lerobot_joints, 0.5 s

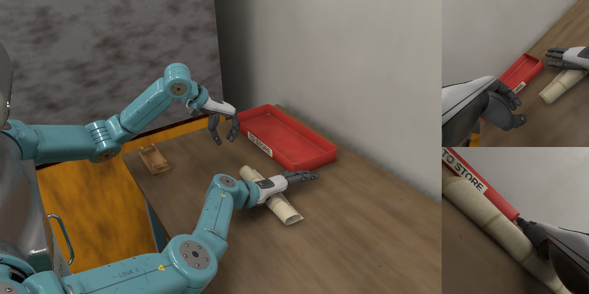R joints 69 -13 -76 44 -10 -57 82, 685 77 849, 46 0 -89, 89 -2 46, 30, tips 56 103 76, 26 143 97, 5 153 102. L joints 60 31 -26 95 34 -94 24, 614 270 980, 0 0 -100, -100 1 0, 20, tips 15 -29 125, 21 -64 125, 4 -64 125. Torso joints 269. Base. Camera 224 -611 1547, 33 78 -52, 89 -44 -9
{"right_j1.pos": 68.6, "right_j2.pos": -12.5, "right_j3.pos": -75.8, "right_j4.pos": 44.5, "right_j5.pos": -9.6, "right_j6.pos": -56.6, "right_j7.pos": 82.1, "right_grip.pos": 32, "right_thumb_x.pos": 56.2, "right_thumb_y.pos": 102.9, "right_thumb_z.pos": 75.6, "right_index_x.pos": 26.3, "right_index_y.pos": 143.4, "right_index_z.pos": 96.8, "right_middle_x.pos": 4.7, "right_middle_y.pos": 153.1, "right_middle_z.pos": 102.4, "left_j1.pos": 60.2, "left_j2.pos": 31.1, "left_j3.pos": -25.6, "left_j4.pos": 94.7, "left_j5.pos": 34.1, "left_j6.pos": -94.1, "left_j7.pos": 23.9, "left_grip.pos": 21, "left_thumb_x.pos": 15.3, "left_thumb_y.pos": -29.3, "left_thumb_z.pos": 124.5, "left_index_x.pos": 20.7, "left_index_y.pos": -64.0, "left_index_z.pos": 125.2, "left_middle_x.pos": 4.4, "left_middle_y.pos": -64.1, "left_middle_z.pos": 125.0, "t1.pos": 268.6, "forward.pos": 0.0, "left.pos": 0.0, "turn_left.pos": 0.0}

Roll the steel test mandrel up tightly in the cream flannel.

{"right_j1.pos": 68.8, "right_j2.pos": -13.0, "right_j3.pos": -76.0, "right_j4.pos": 43.1, "right_j5.pos": -10.1, "right_j6.pos": -55.9, "right_j7.pos": 82.5, "right_grip.pos": 31, "right_thumb_x.pos": 56.6, "right_thumb_y.pos": 103.4, "right_thumb_z.pos": 74.6, "right_index_x.pos": 26.0, "right_index_y.pos": 142.8, "right_index_z.pos": 97.5, "right_middle_x.pos": 4.8, "right_middle_y.pos": 152.8, "right_middle_z.pos": 102.6, "left_j1.pos": 60.3, "left_j2.pos": 31.1, "left_j3.pos": -25.6, "left_j4.pos": 94.6, "left_j5.pos": 34.1, "left_j6.pos": -94.1, "left_j7.pos": 23.9, "left_grip.pos": 21, "left_thumb_x.pos": 15.3, "left_thumb_y.pos": -29.3, "left_thumb_z.pos": 124.6, "left_index_x.pos": 20.7, "left_index_y.pos": -64.8, "left_index_z.pos": 125.3, "left_middle_x.pos": 4.4, "left_middle_y.pos": -64.1, "left_middle_z.pos": 125.0, "t1.pos": 268.6, "forward.pos": -0.1, "left.pos": 0.2, "turn_left.pos": 0.0}
